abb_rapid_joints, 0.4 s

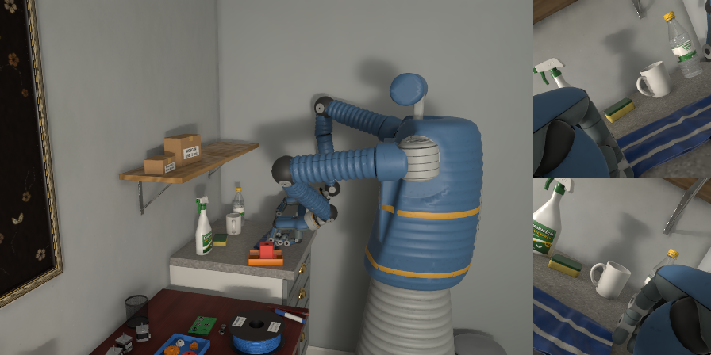R joints 113 20 -11 122 -28 70 4, 614 -395 914, 36 12 -92, 93 0 37, 28, tips 26 48 198, 37 102 200, 7 102 200, -22 102 194. L joints 84 -5 52 103 19 88 -44, 588 -150 891, 37 -10 -92, -93 0 -38, 0, tips 37 -70 129, 32 -77 198, 11 -70 120, -18 -65 107. Torso joints 408. Camera 128 1709 1637, 26 -94 -21, -96 -27 0
T_ROB_R: MoveAbsJ [112.6,19.8,-11.0,121.8,-27.6,69.9,4.2], vmax, fine, tool0;
T_ROB_R: g_MoveTo 28.1;
T_ROB_R: Set_thumb [26.4,47.8,197.8];
T_ROB_R: Set_index [36.9,101.8,199.8];
T_ROB_R: Set_middle [6.9,101.7,199.7];
T_ROB_R: Set_ring [-22.0,102.3,193.9];
T_ROB_L: MoveAbsJ [84.1,-4.6,52.1,103.4,18.5,87.5,-44.5], vmax, fine, tool0;
T_ROB_L: g_MoveTo 0.0;
T_ROB_L: Set_thumb [36.5,-69.7,128.9];
T_ROB_L: Set_index [31.6,-76.9,198.4];
T_ROB_L: Set_middle [10.6,-70.0,120.0];
T_ROB_L: Set_ring [-18.4,-64.6,106.7];
Set_torso [408.2];

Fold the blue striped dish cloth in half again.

T_ROB_R: MoveAbsJ [111.8,19.8,-10.7,121.4,-27.3,70.3,4.0], vmax, fine, tool0;
T_ROB_R: Set_thumb [26.3,47.4,198.0];
T_ROB_R: Set_index [36.8,102.1,199.6];
T_ROB_R: Set_middle [6.9,102.2,199.5];
T_ROB_L: MoveAbsJ [84.1,-4.6,52.0,103.3,18.5,87.5,-44.5], vmax, fine, tool0;
T_ROB_L: Set_thumb [36.6,-70.4,128.4];
T_ROB_L: Set_index [31.1,-77.5,198.6];
T_ROB_L: Set_middle [10.4,-69.6,119.5];
T_ROB_L: Set_ring [-18.6,-64.0,107.2];
